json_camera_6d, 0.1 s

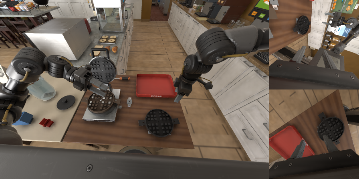R 240 33 508, 0 62 78, -32 74 -59, 62. L -141 7 409, 85 50 14, 40 -46 -79, 58. Base. Camera 1469, 0 -63 -78
{"right": {"position": [0.240, 0.033, 0.508], "rotation": [0.947, 0.253, -0.200, -0.322, 0.739, -0.592], "gripper": 0.062}, "left": {"position": [-0.141, 0.007, 0.409], "rotation": [0.330, -0.736, 0.591, 0.401, -0.457, -0.794], "gripper": 0.058}, "base": [0.000, 0.000, 0.000]}

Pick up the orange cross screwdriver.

{"right": {"position": [0.241, 0.033, 0.508], "rotation": [0.947, 0.253, -0.199, -0.322, 0.739, -0.592], "gripper": 0.062}, "left": {"position": [-0.140, 0.007, 0.409], "rotation": [0.330, -0.736, 0.591, 0.402, -0.457, -0.793], "gripper": 0.058}, "base": [0.006, 0.000, 0.015]}
